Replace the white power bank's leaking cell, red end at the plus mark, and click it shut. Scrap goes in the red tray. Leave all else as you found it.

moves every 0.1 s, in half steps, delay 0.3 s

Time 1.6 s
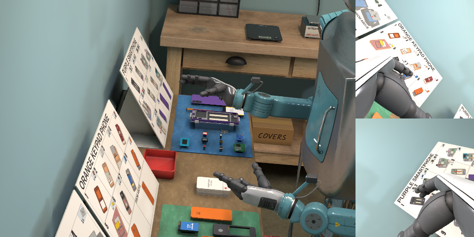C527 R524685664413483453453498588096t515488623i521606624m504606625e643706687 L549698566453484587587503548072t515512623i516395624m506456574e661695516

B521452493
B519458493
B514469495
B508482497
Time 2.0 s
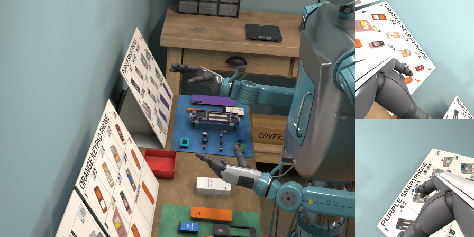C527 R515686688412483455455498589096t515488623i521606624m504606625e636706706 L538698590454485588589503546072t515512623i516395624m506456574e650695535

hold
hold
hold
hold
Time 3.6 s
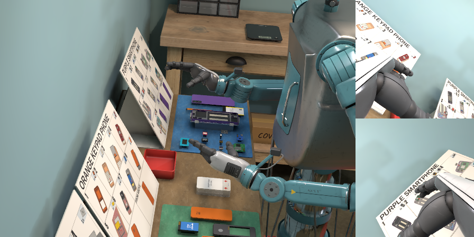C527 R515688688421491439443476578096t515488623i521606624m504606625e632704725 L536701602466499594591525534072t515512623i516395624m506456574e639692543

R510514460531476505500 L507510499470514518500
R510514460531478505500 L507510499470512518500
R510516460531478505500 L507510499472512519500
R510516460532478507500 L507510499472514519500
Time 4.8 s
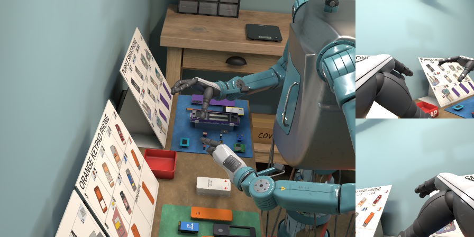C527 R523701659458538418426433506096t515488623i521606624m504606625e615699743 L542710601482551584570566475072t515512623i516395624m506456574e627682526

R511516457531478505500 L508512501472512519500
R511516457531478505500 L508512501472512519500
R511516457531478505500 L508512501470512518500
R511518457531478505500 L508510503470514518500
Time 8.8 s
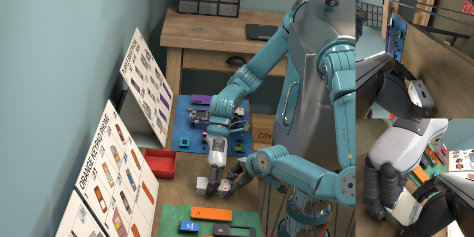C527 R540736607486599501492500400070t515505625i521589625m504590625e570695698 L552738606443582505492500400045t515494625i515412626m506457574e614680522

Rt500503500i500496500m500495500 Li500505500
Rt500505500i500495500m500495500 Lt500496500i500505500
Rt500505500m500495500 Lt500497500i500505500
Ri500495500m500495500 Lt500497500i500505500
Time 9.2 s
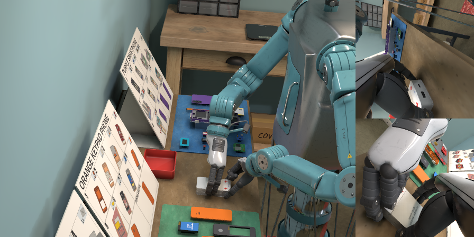C527 R540736607486599501492500400064t515507624i521586626m504586625e570695698 L552738606443582505492500400041t515491625i516414625m506456574e614680522

Rt500501500i500499500m500499500 Lt500496500i500505500
Rt500515499i500491499m500496499 Lt501479497i501521497m500500498
Rt502531495i500481497m500490498 Lt503464492i504536491m500500497
Rt503543488i499472494m500485496 Lt504458488i505541487m500500497
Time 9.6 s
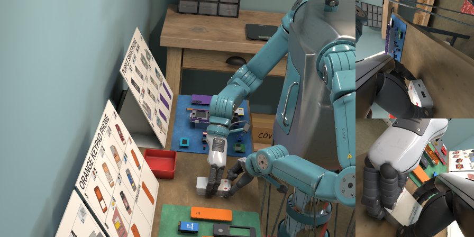C527 R540736607486599501492500400058t515509624i521582626m504582626e570695698 L552738606443582505492500400038t515490625i515418625m506456574e614680522

Lt504457487i505543485m500500497
Rt503544487i499471493m500484496 Li501543485m500500497
Lt502456486m500500497
Lm500500497
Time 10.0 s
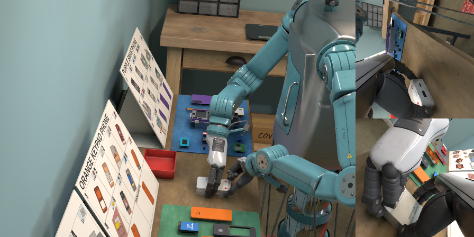C527 R540736607487599501492500400054t516512624i521581625m504581625e570695698 L551738606442582505492501400034t517488625i522420626m506456571e614680522

L498502501
L500504500t505457487m500500497
R502496499 L500506500
R502490499 Lm500500497e507506505
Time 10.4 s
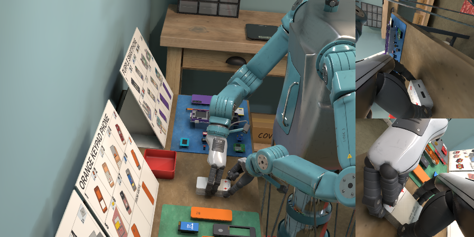C527 R540736607486599501492500400053t515512625i521581625m504581625e570695698 L552738606443582505492500400034t514488624i515420625m506456567e614680522

R502486499
R500484500
R500482500500500500500 Lm500499499
R500480500 L500504500
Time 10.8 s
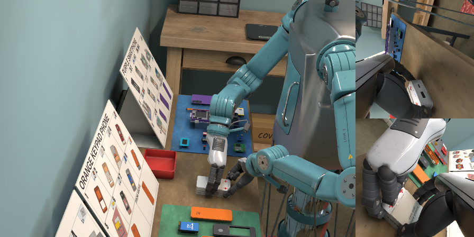C527 R540735607486599501492500400053t515512625i521581625m504581625e570695698 L552739606443582505492500400034t514488624i515420625m506456564e614680523

R500476500 L500502500t503475495i503525495e505504503
R498474501 L500500500t500498500i500502500m500501501e505504503
R492476506 Lt500501500i500499500
R481486521 Lt500501500i500499500
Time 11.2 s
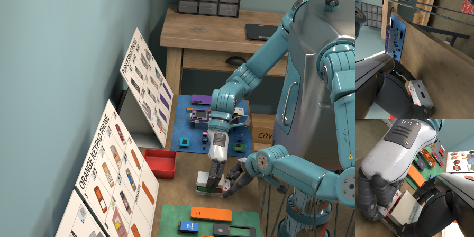C527 R541731607486599501492500400053t515512625i521581625m504581625e568694698 L552738606443582505492500400035t514488624i515420625m506455563e615681523

R475492542 L499498498t500501500i500499500
R475494569 Lt500502500i500498500
R482492587 L500490500t501508499i500492500m500500503
R494494595 L500478500t501507500i500491500m500500506
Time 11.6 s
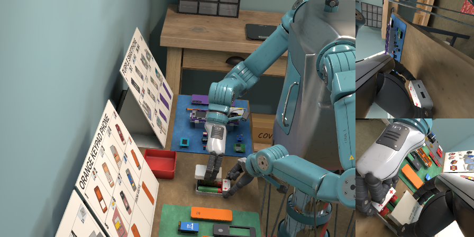C527 R538727610486599501492500400053t515512625i521581625m504581625e567693699 L552739606443582505492500400039t514491624i515417625m506456564e615681523

R505496595 L496470501500500494500t500503500i500495500m500500506
R515498595 L483472501501500486500t500499500i500501500m500500506
R521500595 L470478502502500477500t500494500i500506500m500500505
R524500595 L463488500502502472500t500494500
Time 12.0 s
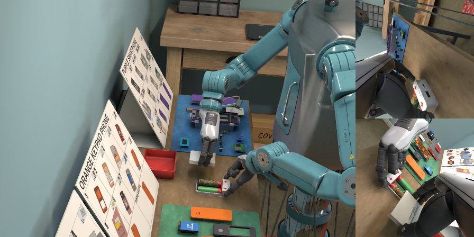C527 R536725631486599501492500400053t515512625i521581625m504581625e569692719 L552734606444583505492501400050t515498624i515409625m506457569e614680522

R525500591 L462492501504502471500t501490500i501509500m500500501
R523500586 L462494501504500471500t500498500i500502500m500500501
R518500574 L469494503502500475500
R513500555 L477496501503500482500t500502500
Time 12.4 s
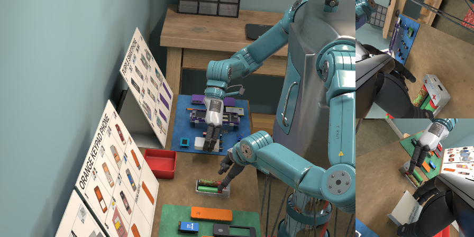C527 R540725649486599501492500400053t515512625i521581625m504581625e575690734 L546732606458591506492503400041t515492624i515415625m506457574e605680522

R507500533 L486498502502500490500e478498505
R502500514
L499500498499500498500
hold
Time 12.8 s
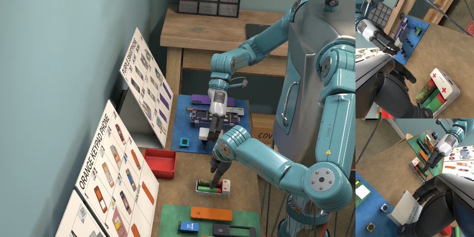C527 R544725663486599501492500400053t515512625i521581625m504581625e583685749 L540731607474596508492507401039t515490624i515416625m506457574e596681525

Rt502543486
hold
L500502500
L497514500503502500500
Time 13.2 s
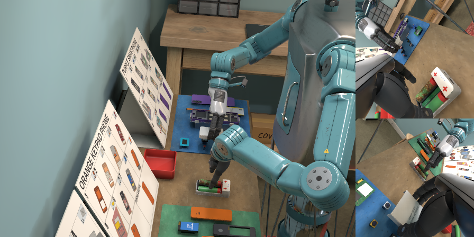C527 R544725664486599501492500400053t515513625i521581625m504581625e584684750 L540731607475596508492506400039t515490624i515416625m506457574e594681526

L496528498506506500500
L497532497
L499530498504502499500
L500518500
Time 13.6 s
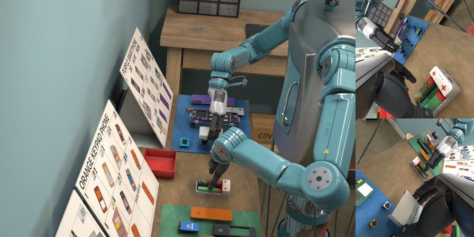C527 R544725664486599501492500400053t514513624i521581625m504581625e584684750 L540733607475596510491508401039t515490624i515416625m506457574e594681526

L500506500
hold
Lt500495500i500505500
Li500504500m500500499
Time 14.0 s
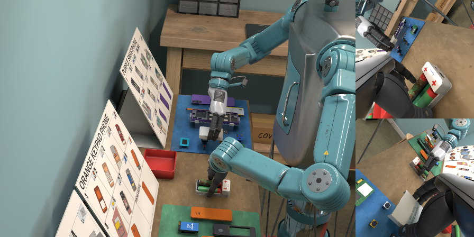C527 R544725664486599501492500400053t514513624i521581625m504581625e584684750 L540738607476596512489510401039t515490624i515416625m506457574e595683527

Rt505543487 Lt500498500i500502500m500499500
Lt500498500i500502500
Lt500492500i501509500m500500499
L500502500t501486499i502515499m500500497
Lt501484498i502516498
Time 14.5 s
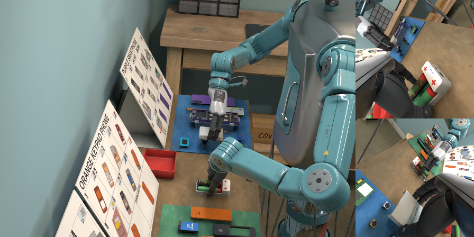C527 R544725664486599501492500400053t515512624i521581625m504581625e584684750 L539738607476596512489510401035t515488624i515419625m506456574e595683527

Lt501483498i501517498m500500497
Lm500500497
Lm500500497
L500502497503500500500t501485498i501514498m500500497
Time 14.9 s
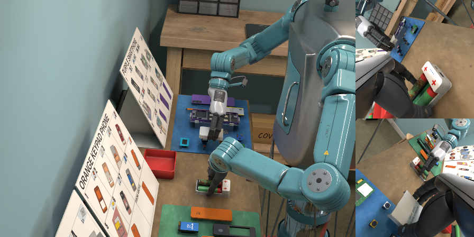C527 R544725664486599501492500400053t515512624i521581625m504581625e584684750 L539738607475596512489510401033t515486624i515421626m506456571e595683527

L500502494510500499500t501488499i501511499m500500497
L499500493514500498500t501484498i502515498m500500497
L499498493519500497500i502516498m500500497
L499498493519500497500t502487498i502514498m500500497
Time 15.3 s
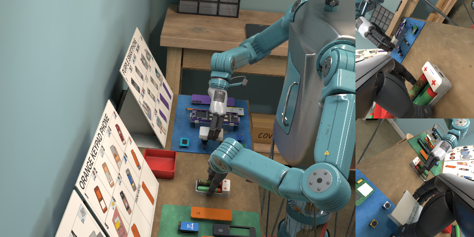C527 R544725664486599501492500400053t515512624i521581625m504581625e584684750 L540737606475596515489512401032t515486624i514421626m506456568e595683527

L498498491520500499500t502485498i502515498
L499500490520500499500t501488498i502512498m500499498
L499500490519500497500t500491499i501509499m500499499
L501502492516500497500t500497500i501504500m500500501
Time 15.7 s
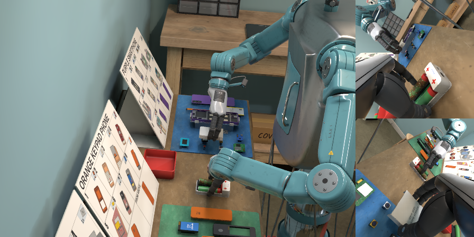C527 R544725664486599501492500400053t515512624i521581625m504581625e584684750 L539736605477593529490528404030t515484624i515423625m506456564e598682525

L501504492514500498500t500498500m500501503
L501504492514500498500m500501504
L499502493513500500500t500495499i500507499
L499502493512500498500t500495499i500507499m500500502
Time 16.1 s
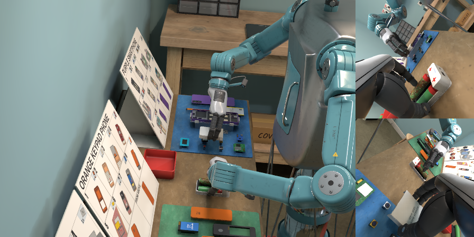C527 R544725664486599501492500400053t515512624i521581625m504581625e584684750 L539736604478589541490540409025t515481624i515425625m506456564e601683526

L499502490514500498500t500495499i500507499
L499500493512500498500t500496500m500500501
L499494496m500500501
L500492500497500500500t500497500i501504500
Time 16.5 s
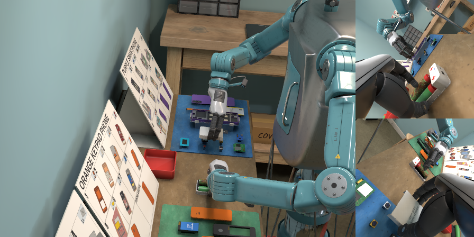C527 R544725664486599501492500400053t515512624i521581625m504581625e584684750 L539736603479585549491548413019t515477623i515430625m506456567e603684527

L500490503488500502500t500495500i501505500
L501490507479500503500t499502501i499498501m500500507
L501490510469500503500t499499501i499500501
L502490512464500504500t500498500i500503500m500500504
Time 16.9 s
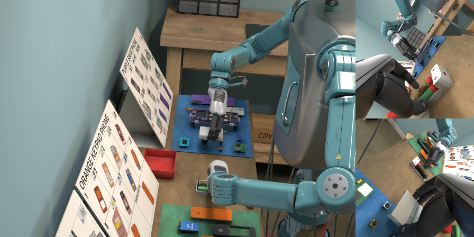C527 R544725664486599501492500400053t515512624i521581625m504581625e584684750 L539734602479585549491548413012t516473623i516435625m506456568e603684526

L502490514463500503500t500499500i500501500m500500501
L502492514463500503500t500497499i500503499
L502496514461500504500t500500501i499499500
L502498514461500504500
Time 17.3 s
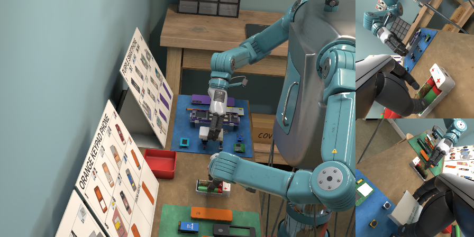C527 R544725664486599501492500400053t515512624i521581625m504581625e584684750 L539733604477594526490524404010t515471624i516436625m506457574e597678523

L500498513461500504500
L500498513463500503500
L500500513463498503500
L499502511469498503500
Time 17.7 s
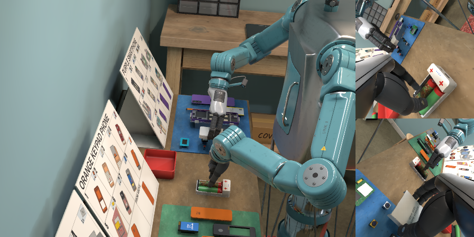C527 R544725664486599501492500400053t515512624i521581625m504581625e584684750 L540732606474597502489499401010t515471625i515435625m506457574e592679525

L501500510479500503500
L500500506486500502500
hold
L500500500
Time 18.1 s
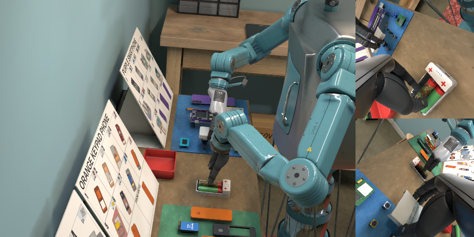C527 R544725664486599501492500400053t515512624i521581625m504581625e584684750 L539732607472593478490475404010t515471625i515435625m506457574e584684533

hold
hold
L501508504497500500500
L501518507493500501500
L502522506
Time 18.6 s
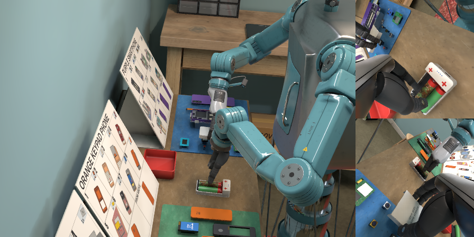C527 R544725664486599501492500400053t515512624i521581625m504581625e584684750 L539732607471592474490470405010t515471625i515435625m506457574e582685536

L501520502
L500512500
L500504500t500500499
hold
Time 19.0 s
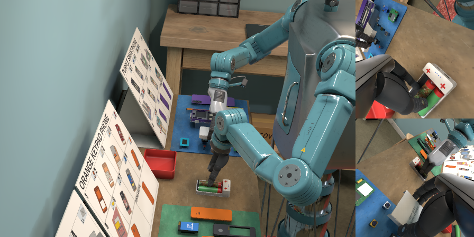C527 R544725664486599501492500400053t515512624i521581625m504581625e584684750 L540735608471591471491467406010t515471625i515435625m506457574e582687538

Lt500497499i500502500
Lt500499500i500504500
hold
Li501504500
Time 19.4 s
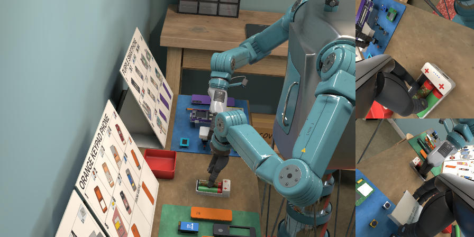C527 R544725664486599501492500400053t515512624i521581625m504581625e584684750 L540736608471591471491467406011t515473624i515435625m506457574e582688538

Li501504500
Li501504500
Lt501495499i500502499
Lt501492498i500505498m500500498
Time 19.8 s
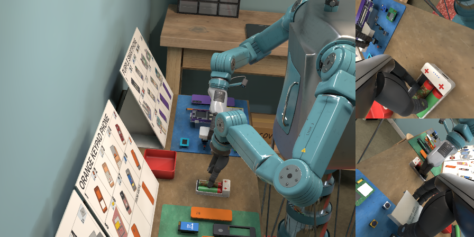C527 R544725664486599501492500400053t515512624i521581625m504581625e584684750 L540736608471591471491467406010t514473625i516440625m506457574e582688538

Lt501492498m500500497
Lm500500497
Lm500500497
L500504500m500500497
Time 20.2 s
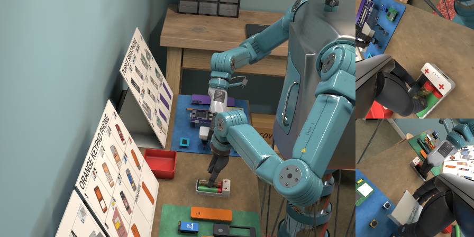C527 R544725664486599501492500400053t515512624i521581625m504581625e584684750 L540736608471591471491467406007t514472624i516442625m506457572e582688538

Lm500500497
hold
L500502500
L500488500502500499500
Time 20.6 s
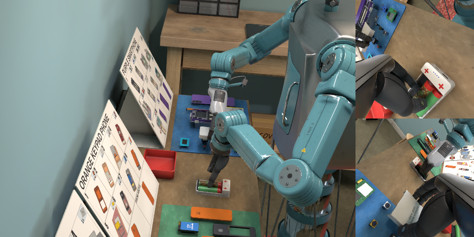C527 R544725664486599501492500400053t515512624i521581625m504581625e584684750 L540736608471591471491467406007t514471624i516442625m506456569e582688538

L500472500506500498500
L499464496514500498500t501493499i501506499m500500499
L499464496523500499500i501506498m500499498
L499472496523500499500t501497500i501504499
L499480496520500499500
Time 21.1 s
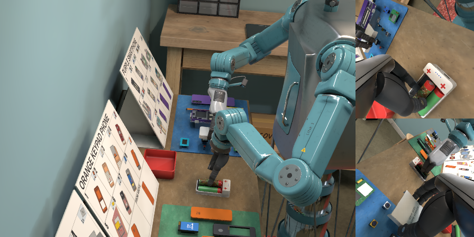C527 R544725664486599501492500400053t515512624i521581625m504581625e584684750 L540732608472592474490470405006t514470624i516442625m507456568e582686536

L500490497
L500498500504500499500t500494499i500504499
L500500500
hold
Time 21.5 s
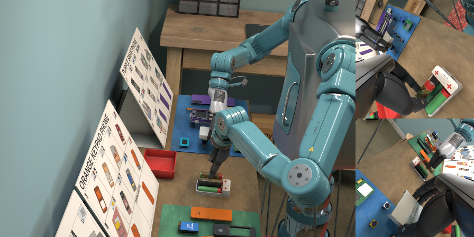C527 R544725664486599501492500400053t515512624i521581625m504581625e584684750 L540727608473595487490484402007t515471624i516442625m507455566e585683531

hold
hold
hold
hold
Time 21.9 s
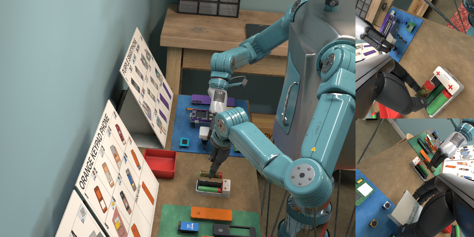C527 R544725664486599501492500400053t515512624i521581625m504581625e584684750 L540727608473596489490486402006t515470625i516441625m507455566e586683530

hold
R505500515 L496498501500508500500
R510500531 L491498505500518500500
R515500542 L488496508502528499500
R518502545t503543486m501484497 L488494508502534499500
R514502538 L490494506503536500500
R509500529 L488496505503536500500
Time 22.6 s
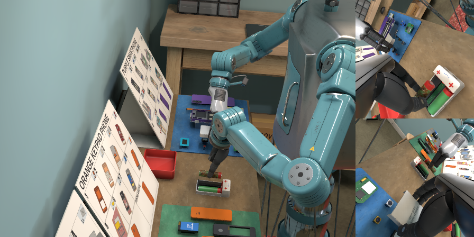C527 R545725667486599501492500400053t515512624i521581625m504581625e586683753 L539727608472596491484486402006t515470625i516441625m507455566e584682531

L488496505502538499500t500496499i501506498m500501501
R501500504 L488496505500538500500
L490496506500538500500
L490496503502538499500
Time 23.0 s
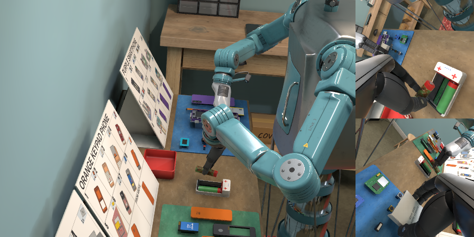C527 R548725676486599501492500400053t514513624i521581625m504581625e591678760 L536726610471596500459487410006t514470625i516441625m507455566e579681533

L490496503502538499500
L490496503502536499500
L490494506500536497500
L490494506499538498500
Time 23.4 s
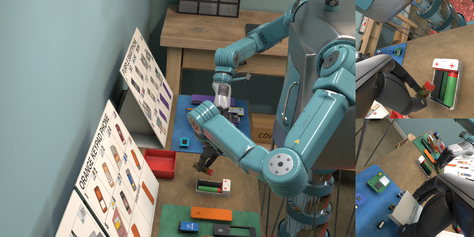C527 R548725676486599501492500400053t514513624i521581625m504581625e591677761 L534725612473596509435488425006t514470625i516442625m507456567e572680537

L490496506500538500500
L488496505502538499500
L488498505500538497500
L487496506499538498500
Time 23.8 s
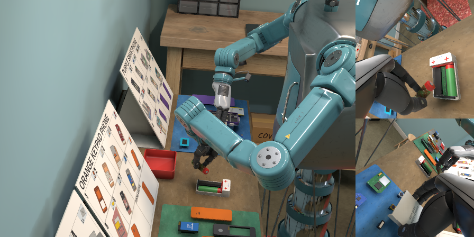C527 R548725676486599501492500400053t514513624i521581625m504581625e591677760 L532724613478596516416490446006t514470625i516442625m507456567e566679542

L487496506500536500500
L490496506502536499500
L490496506499538498500e465474527
L487496506499538498500e462466527
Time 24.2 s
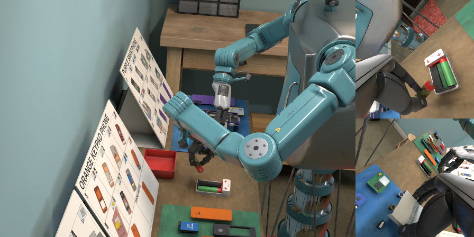C527 R548725676486599501492500400053t514513624i521581625m504581625e591677760 L529723615485596523403491476006t514470625i516442625m507456567e558677551

L487496506499538498500e464464526
L490496506499538498500e465460527
L490496506499538498500e467458529
Rt505543487 L488496508502536499500e469456532
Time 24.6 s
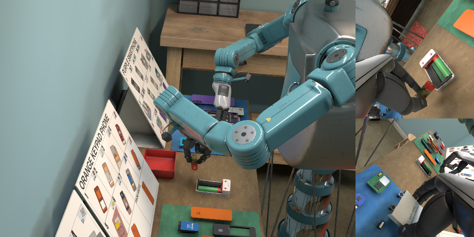C527 R548725676486599501492500400053t514513624i521581625m504581625e591677760 L527722616493596526400492500006t514470625i516442625m507456567e552672555

L488498508500536497500e472458535
L487496506499538498500e473458536
L488496508499538498500e476460539
L488496508500538500500e480462538
